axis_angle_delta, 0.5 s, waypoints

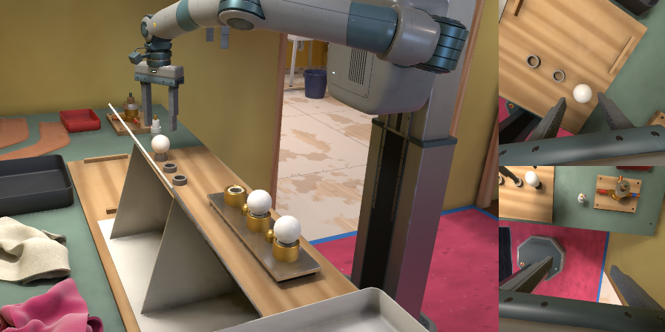R 335 -458 302, 0 0 -100, 0 -100 0, 128. L 583 -216 120, 0 1 -100, 66 -75 -1, 70. Base. Camera 895 1105 567, -37 -84 -39, -92 39 4

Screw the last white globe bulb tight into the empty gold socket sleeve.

right position: 0.0 0.0 0.0; rotation: -0.57 0.74 -0.34 0.1
left position: 0.0 -0.2 -6.6; rotation: -0.23 -0.84 -0.49 0.1
base: 0.0 0.0 0.0
